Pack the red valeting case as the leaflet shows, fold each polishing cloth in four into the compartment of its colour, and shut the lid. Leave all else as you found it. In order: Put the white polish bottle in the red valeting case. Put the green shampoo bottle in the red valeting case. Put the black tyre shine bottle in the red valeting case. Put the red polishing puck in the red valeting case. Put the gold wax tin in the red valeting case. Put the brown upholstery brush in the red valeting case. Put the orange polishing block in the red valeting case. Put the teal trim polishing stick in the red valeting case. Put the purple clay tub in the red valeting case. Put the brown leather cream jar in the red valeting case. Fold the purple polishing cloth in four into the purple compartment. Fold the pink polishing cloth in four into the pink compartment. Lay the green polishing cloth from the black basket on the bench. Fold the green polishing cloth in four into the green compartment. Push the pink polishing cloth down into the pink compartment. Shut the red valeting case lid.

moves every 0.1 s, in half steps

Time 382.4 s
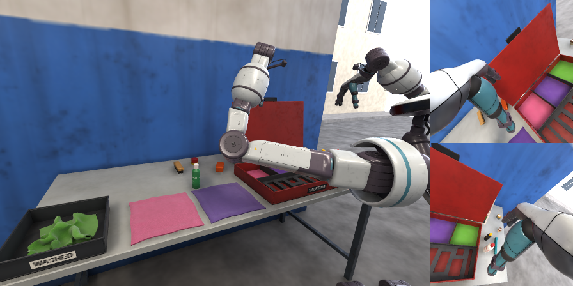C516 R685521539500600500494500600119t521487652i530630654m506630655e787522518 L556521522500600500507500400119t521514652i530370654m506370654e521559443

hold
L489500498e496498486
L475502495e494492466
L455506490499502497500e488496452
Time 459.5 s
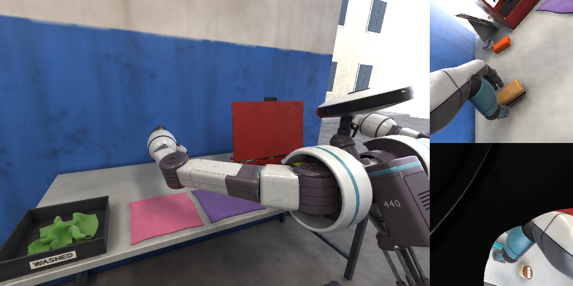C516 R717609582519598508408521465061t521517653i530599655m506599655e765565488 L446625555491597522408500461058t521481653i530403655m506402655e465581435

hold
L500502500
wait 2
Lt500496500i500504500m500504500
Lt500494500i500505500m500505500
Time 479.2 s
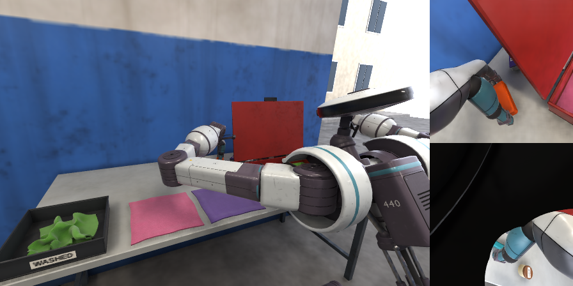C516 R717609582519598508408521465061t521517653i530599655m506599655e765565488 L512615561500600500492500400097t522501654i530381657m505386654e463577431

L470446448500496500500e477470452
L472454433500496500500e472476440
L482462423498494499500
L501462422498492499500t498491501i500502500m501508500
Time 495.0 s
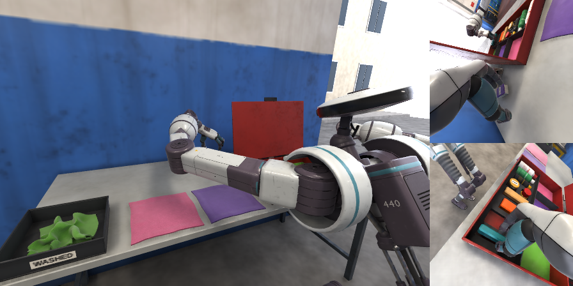C516 R683617534525596511412528461016t521540653i530576655m506576655e775567471 L500598568515588545402507521078t521491653i530393654m506393654e470569445

L574524563505522507500e562498581
L574528556503520506500e560504572
L569524549504518505500e555502561
L560522539504516505500e547504547
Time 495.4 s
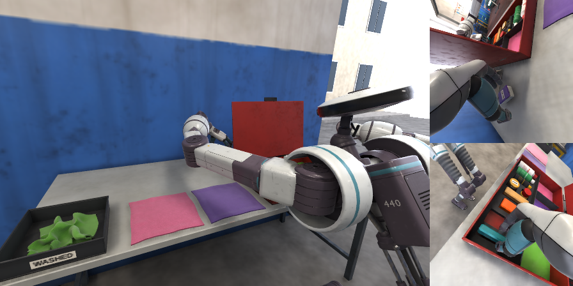C516 R683618534525596511412528461016t521540653i530576655m506576655e775567471 L515604580520587545407502536078t521491653i530393654m506393654e483569461

L551516532505512503500e540502539
L538512522503508502500e530502529
L526508515501506503500
L514508508
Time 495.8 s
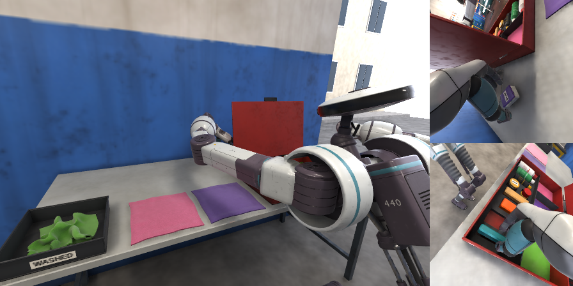C516 R683618534525596511412528461016t521540653i530576655m506576655e775566471 L524607586521587545410500543078t521491653i530393654m506393654e490569467

hold
hold
hold
hold
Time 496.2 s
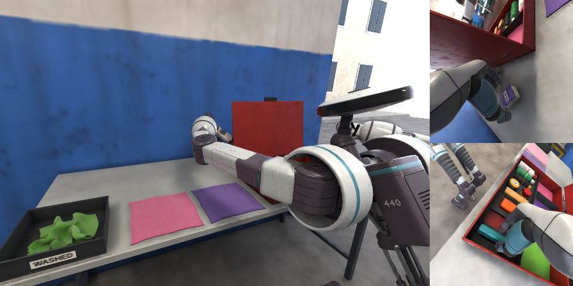C516 R683617534525596511412528461016t521540653i530576655m506576655e775566471 L525607586521587545410499543078t521491653i530393654m506393654e491569468

hold
L510500506
L524502511
L536508518501500498500
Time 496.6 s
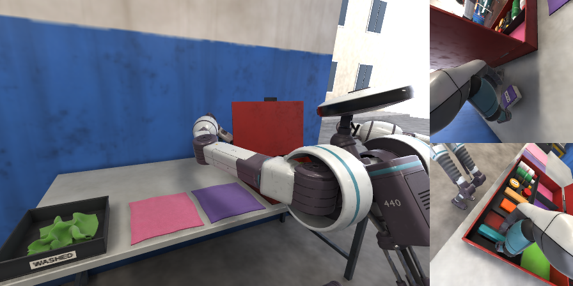C516 R683617534525596511412528461016t521540653i530576655m506576655e775566471 L528607588521587545410500543078t521491653i530393654m506393654e492570469

L539512520
L539516520
L537520519e522504517
L536526518e522506517
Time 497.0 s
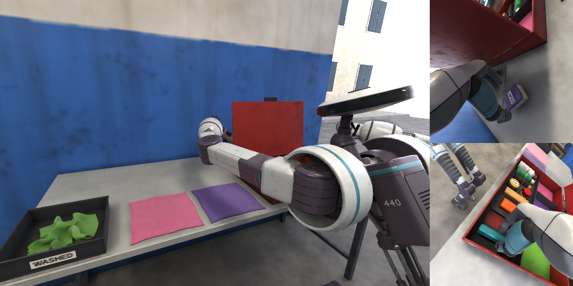C516 R683617534525596511412528461016t521540653i530576655m506576655e775566471 L536611592522587545410500543078t521491653i530393654m506393654e497571473

L531530518e521510516
L524538514
L516542509
L507542504
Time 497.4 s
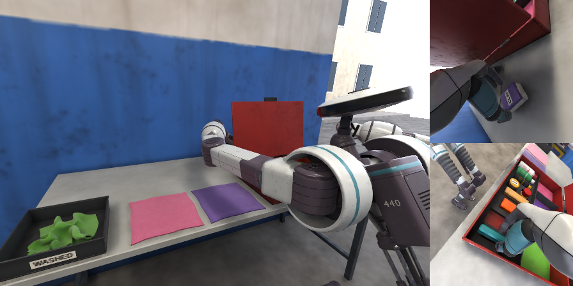C516 R683617534525596511412528461016t521540653i530576655m506576655e775567471 L541619595522587545410500543078t521491653i530393654m506393654e501575476

L504538500
Rt501509498i499492497m500494498 L503534499
L503528499
L500522500
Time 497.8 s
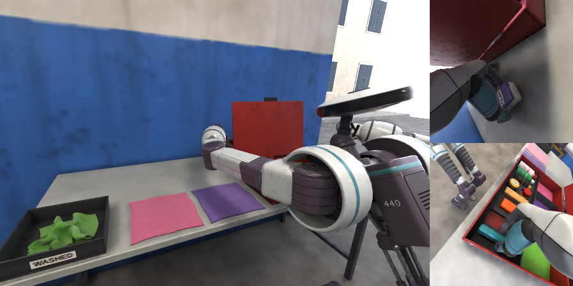C516 R683617534525596511412528461016t521539653i530575654m506575655e775567471 L541626595522586545410500543078t521491653i530393654m506393654e501579475

L500516500
hold
hold
hold
hold
